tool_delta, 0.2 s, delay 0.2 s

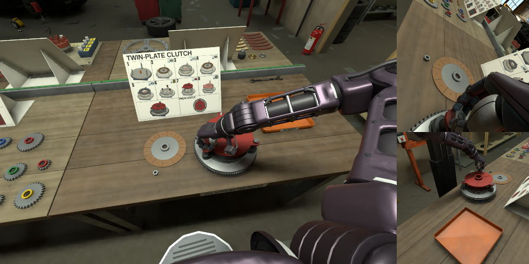R 27 472 304, 1 100 0, -90 1 43, 9, tips 15 28 104, 20 49 104, 6 51 105, -8 36 47, -18 35 43. Base. Head -13 52. Camera 1447, 0 79 62, 100 0 0

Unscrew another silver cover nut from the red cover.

R499501499499500451491t498511496i499497500m499492497r500500500l500500500 B500500500
